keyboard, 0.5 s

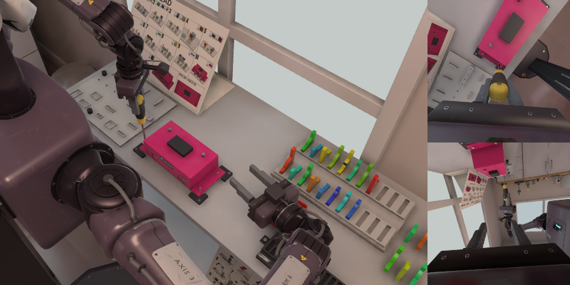R 69 801 553, -62 6 78, -78 -4 -62, 50. L -212 841 823, 0 100 0, -24 0 -97, 31. Base. Camera 1038, 0 77 63, 100 0 0

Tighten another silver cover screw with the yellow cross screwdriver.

L> a1 f1 s2 q61 x31
